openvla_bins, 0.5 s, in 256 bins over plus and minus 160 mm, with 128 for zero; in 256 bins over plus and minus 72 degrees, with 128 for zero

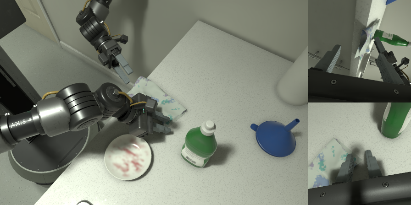R 33 66 684, 73 32 60, 5 85 -52, 26. L -92 -93 799, 60 80 -10, 21 -28 -94, 77. Camera 651, 1 -51 -86

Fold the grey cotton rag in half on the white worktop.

128 129 136 128 128 128 30 128 128 128 128 128 128 177
